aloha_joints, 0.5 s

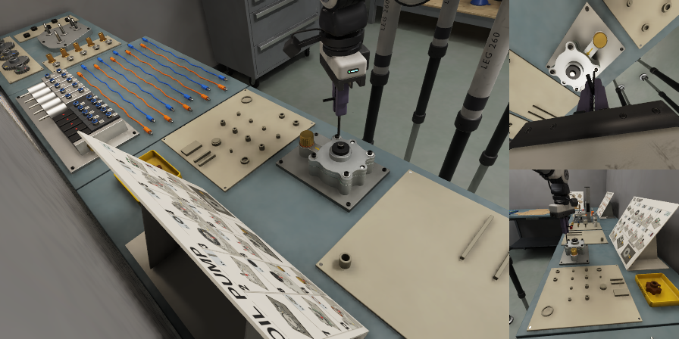R joints 52 115 -84 136 -67 75 104, 544 118 133, -1 3 -100, -38 -93 -2, 4. Torso joints 580. Base. Camera 923 521 527, -28 -65 -71, -85 51 -13
[0.905, 2.004, -1.471, 2.367, -1.175, 1.305, 1.823, 0.04, 0.580, 0.000, 0.000, 0.000]

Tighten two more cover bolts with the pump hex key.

[0.871, 1.857, -1.420, 2.365, -1.242, 1.463, 1.020, 0.00, 0.580, 0.000, 0.000, 0.000]
